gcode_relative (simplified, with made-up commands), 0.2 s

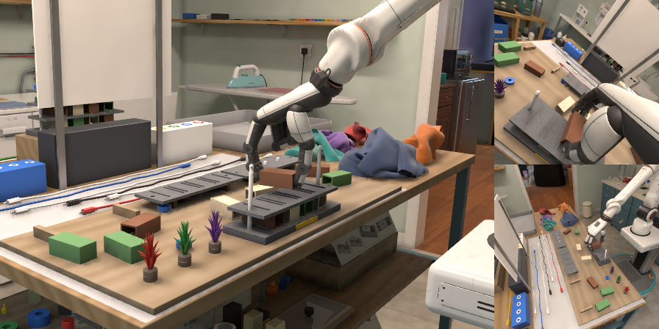R 539 59 957, 1 0 -100, 100 10 1, 66, tips 21 22 176, 34 109 178, 9 109 178, -14 60 79, -31 60 72. Base. Camera -74 975 1233, 59 -78 -23, -79 -61 3

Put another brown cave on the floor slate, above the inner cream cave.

G91 G1 X-7.2 Y10.2 Z-2.7 A-0.1 B0.0 C-3.1 S50.8
